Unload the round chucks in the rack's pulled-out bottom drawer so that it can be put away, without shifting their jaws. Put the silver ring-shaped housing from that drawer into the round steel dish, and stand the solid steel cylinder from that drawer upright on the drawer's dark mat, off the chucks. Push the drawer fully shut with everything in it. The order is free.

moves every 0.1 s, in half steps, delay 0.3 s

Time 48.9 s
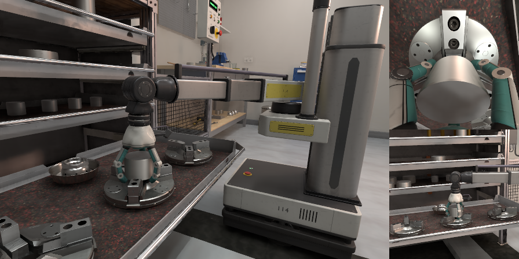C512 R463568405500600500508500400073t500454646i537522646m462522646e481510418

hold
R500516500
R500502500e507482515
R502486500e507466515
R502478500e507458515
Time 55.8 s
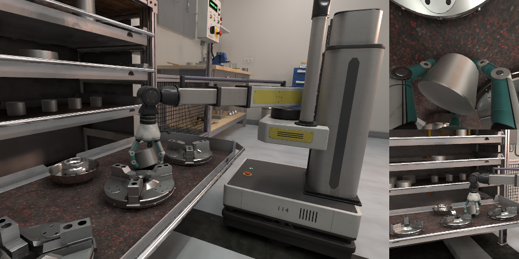C512 R459576451498600501508501400074t500453646i536521647m463526647e482517460

Rt500498500i498499499m498501500
R498520502t500498500i496497499m498501500
Rt500499500i496497499m499500500
Rt500496500i500499500m496502500
Rt500494500i504501499m494501500
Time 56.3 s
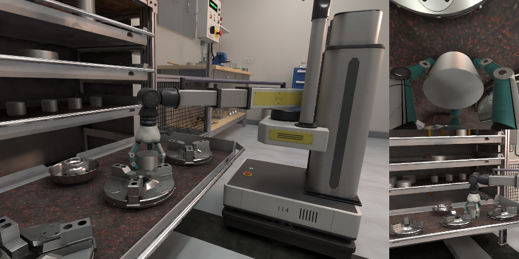C512 R459578451498600500508501400081t500450646i541525647m461527647e482519460

Rt500497500i505501499m494500500
Rt500500501i504501499m497499500
R500518498t500499500i504502500m497500500
Rt500498500i503502500m496501500
hold
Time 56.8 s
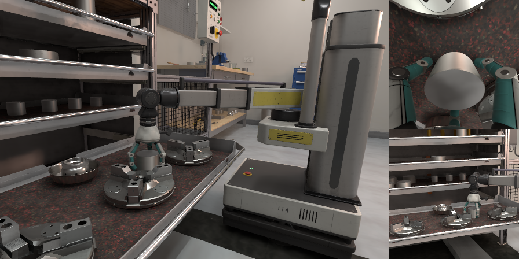C512 R459578452499600500508500400090t500445646i545526646m455528647e481519461

hold
Rt500498500i502502500m498501500
Rt500495500i505503500m496502500
Rt500493500i507504500m494503500
Ri505503500m495503500
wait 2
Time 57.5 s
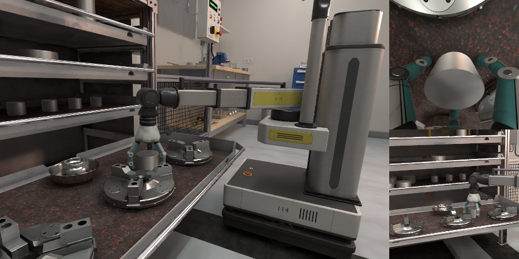C512 R459578451499600500508500400100t500442647i550529646m450529647e481519461

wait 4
R500518498
R500506498e507488515
R500490500e507470515
R500472500e507458515
R500462500e507454515
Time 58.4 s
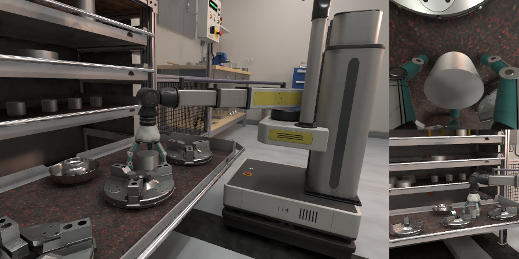C512 R459577451499600500508500400111t500437647i555532646m445532647e481518460

R500458498e507454515
R498460498e507454515
R498462498e507454515
R500468500e507454515
R500482500e509462517
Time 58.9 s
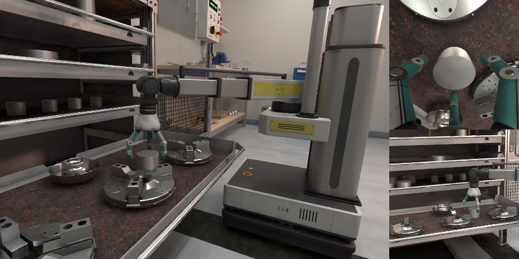C512 R459566451499600500508500400111t500437647i555532646m445532647e481508460

hold
hold
R500522498
hold
hold
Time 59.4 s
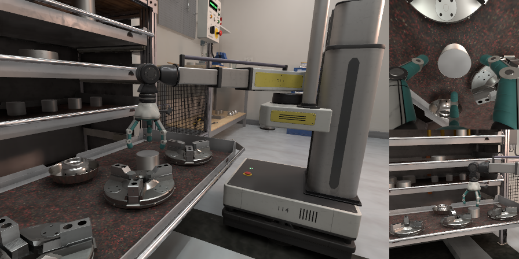C512 R459557452499600500508500400111t500437647i555532646m445532647e481498460

R518518485500500502500t500505500i497498500m501499500
R539518469503500504500t500509500i494497500m504497500
R565518452503500508500t500511500i492495500m507496500
R581520439504500510500t500509500i491495500m509495500
R590518432506500511500i490494500m510495500
R590518432506500511500t500504500i490494500m510494500
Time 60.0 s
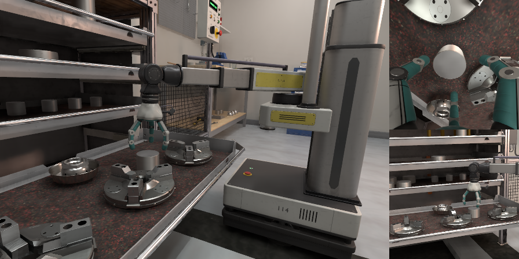C512 R463557449498600501508501400105t500441647i552530646m446531647e485498458

R590516432506500511500t500504500i490494500m510494500
R588516432504500511500t500505500i490494500m510494500
R588516432504500511500t500508500i490494500m510494500
R590516432506500509500t500510500i490494500m510494500
R590516432506500509500t500511500i490494500m510494500
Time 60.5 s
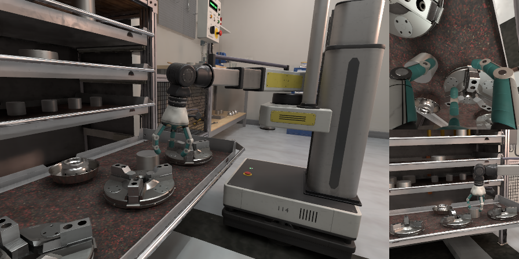C512 R485557432487599506508507401076t500452647i538522646m460523647e511499442

R590514432506500511500t500511500i490494500m510494500
R590514432504500511500t500511500i490494500m510494500
R586514434504500510500t500511500i489494500m511494500
R570516447503500508500t500511500i489494500m511494500
R550516461503500506500t500511500i495497500
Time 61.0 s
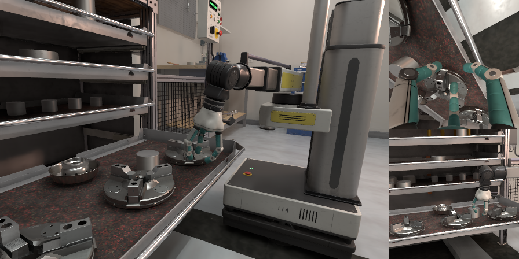C512 R508555415477597511507513401044t500466647i524513647m475514647e536499425

R526518477t500511500i495497500m506497499
Rt500506500i498499499m503498499
Rt500508496i486492493m513492493
Rt500502500i498499500m502499500
R500522500t500501500i499500500m501499500
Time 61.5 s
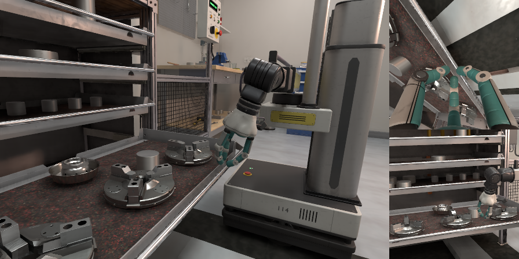C512 R524554402470595514506516401013t500483647i512507647m488507647e553498413

R500530500t500511495i487493491m514493491e509510517
R500546498t500500501i501501501m499501501e509524515
R500562498t500501500i498499499m502500499e507538515
R500574498t500509495i487494492m513494492e505546517
R500580500t500500501i502502501m498502501e503546518
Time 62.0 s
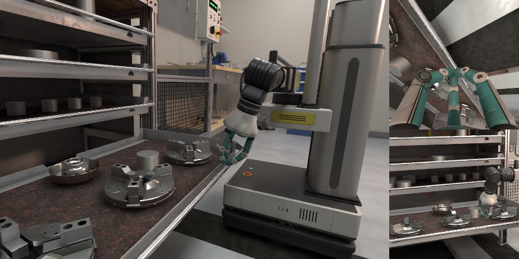C512 R524554402471595514506516401000t500490645i506503645m494503645e553499413

R498580500e503546518
R498578500e505546515
R500578498e507546515
R500574498e508546513
R500564498e512546512
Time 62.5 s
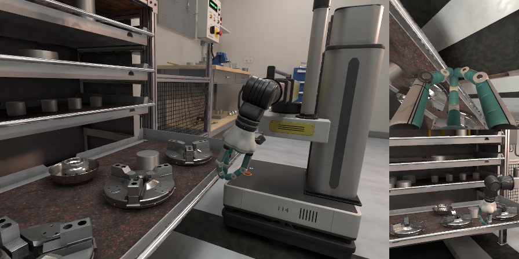C512 R524566402472595513506515401003t500490646i508504646m492504646e552510414

R500548500e512528512
hold
hold
hold
hold
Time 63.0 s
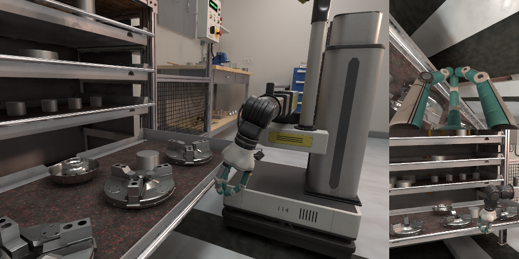C512 R524577402471595514506516401005t500490647i509505646m491505647e553522414

R490520502
R483520507
R481522507
R483520507
R485520505
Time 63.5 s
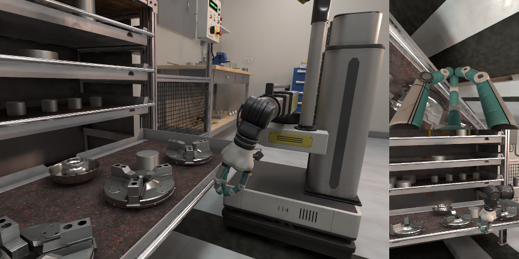C512 R523577403471595514506516401005t500490647i509505646m491505647e553522414

R489522504
R489522504
R487522506
R483520507
R477520510t500499500
